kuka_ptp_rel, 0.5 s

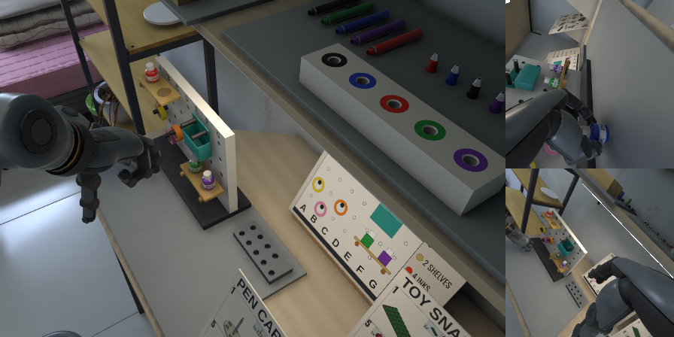R joints 48 78 1 119 97 -97 21, 492 -261 434, 0 0 -100, 87 50 0, 96, tips 17 -13 122, 29 105 124, 6 107 125, -13 40 67. L joints 28 70 -61 116 5 -28 24, 576 179 39, 55 18 -81, -50 86 -14, 14, tips 17 -25 124, 25 -66 125, 6 -44 74, -13 -40 66. Torso joints 729. Camera 476 -727 921, 30 62 -73, 90 -44 0

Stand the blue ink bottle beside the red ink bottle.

R: PTP_REL {A1 -0.11, A2 0.02, A3 0.11, A4 0.03, A5 0.02, A6 0.01, A7 -0.02}
L: PTP_REL {A1 2.85, A2 2.53, A3 -0.35, A4 2.56, A5 3.89, A6 -1.19, A7 -0.71}
L: GRIP(0.0)
L: SET_thumb({thumb_x 0.9, thumb_y -7.4, thumb_z -1.7})
L: SET_index({index_x -0.1, index_y 6.1, index_z -2.4})
L: SET_middle({middle_x 0.0, middle_y -0.1, middle_z -3.7})
L: SET_ring({ring_x 0.0, ring_y -0.1, ring_z -4.1})
